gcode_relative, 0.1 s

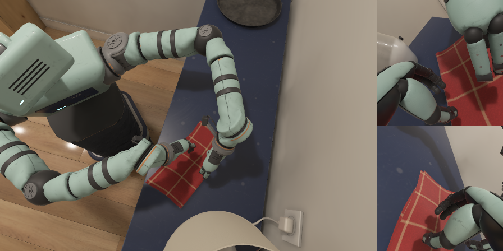R 524 255 858, 11 5 -99, -2 100 4, 35, tips 13 16 105, 17 62 105, 3 63 105. L 597 309 857, -7 3 -100, -60 80 7, 34, tips 13 -16 104, 18 -63 105, 4 -63 105. Camera 645 183 1525, -27 20 -94, 50 87 4

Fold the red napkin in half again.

T1 G91 G1 X-3.8 Y2.6 Z-2.3 A-0.4 B-1.3 C4.5 S34.5
T2 G91 G1 X0.6 Y-3.3 Z-2.4 A-0.6 B-1.0 C-4.5 S34.0
